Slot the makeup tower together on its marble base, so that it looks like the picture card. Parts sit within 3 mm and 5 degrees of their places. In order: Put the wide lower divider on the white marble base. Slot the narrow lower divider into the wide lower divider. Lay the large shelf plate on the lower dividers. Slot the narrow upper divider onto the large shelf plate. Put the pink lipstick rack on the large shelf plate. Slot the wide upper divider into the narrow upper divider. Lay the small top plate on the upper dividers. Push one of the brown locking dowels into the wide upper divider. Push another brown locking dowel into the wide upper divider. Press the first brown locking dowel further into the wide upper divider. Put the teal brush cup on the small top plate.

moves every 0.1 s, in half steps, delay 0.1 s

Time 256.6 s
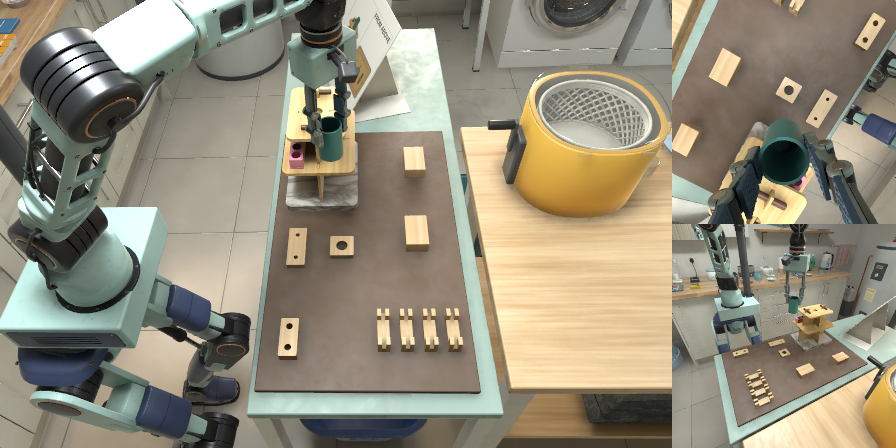C552 R487651431500600499428500431046e429577364

R476494607
R478496606
R480496608
R482500603e528530570
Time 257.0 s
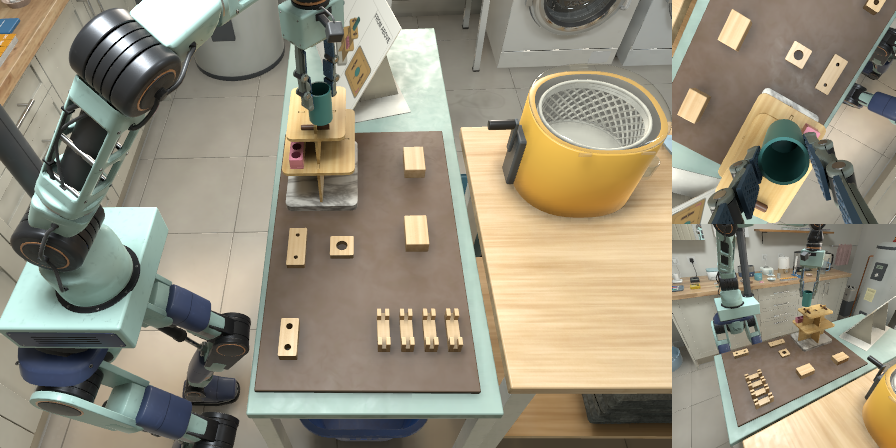C552 R482649457500600499428499431046e437582383

R484518585e525528556
R490536561e518524539
R496542533
R500538510
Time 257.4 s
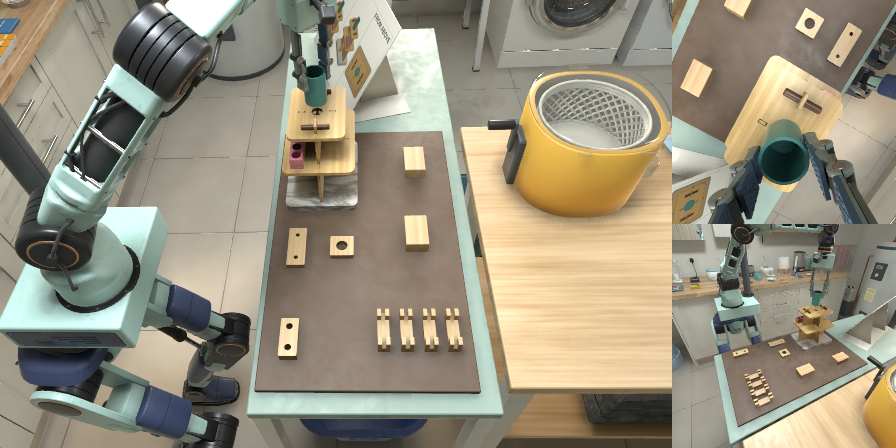C552 R480654471500600499428500431046e441586392

R500522500
hold
hold
hold
R500504500
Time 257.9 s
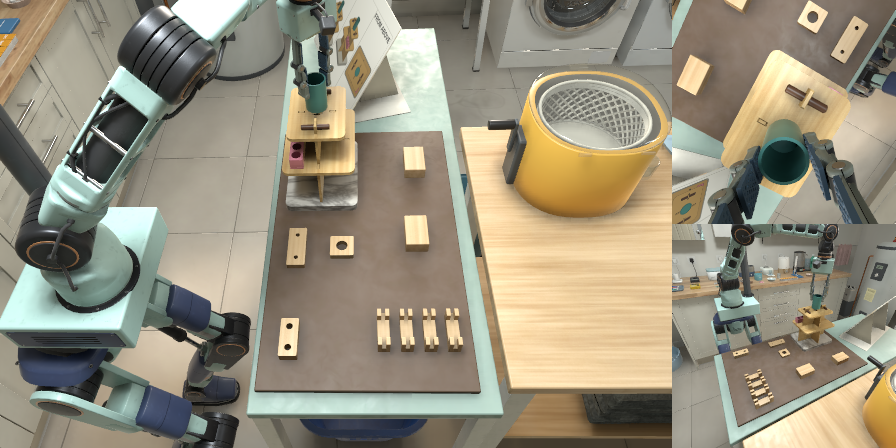C552 R480658471500600500428500431046e442588392

R498510500502500500500
R498514500
R498512500
R500512502
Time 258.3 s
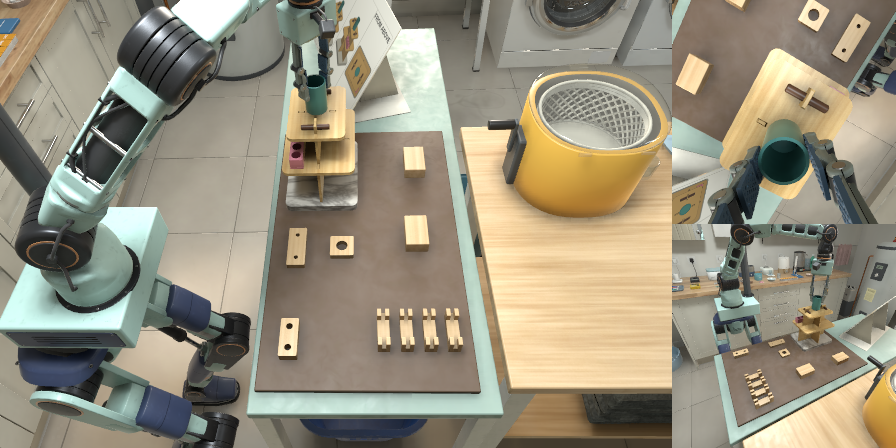C552 R479661472501600501428501431046e442588392

R500512500
R500508500
hold
hold
